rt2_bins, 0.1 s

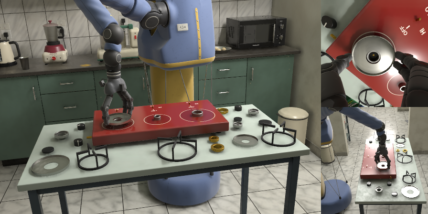R 608 -617 98, 0 0 -100, -53 85 0, 115, tips 0 -73 177, 15 64 178, -15 65 178. Base. Camera 1953 -950 632, -87 35 -34, 39 92 -5

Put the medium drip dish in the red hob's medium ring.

0 129 128 127 128 128 128 87 128 128 128 128 128 128 128 128 128 128 128 128
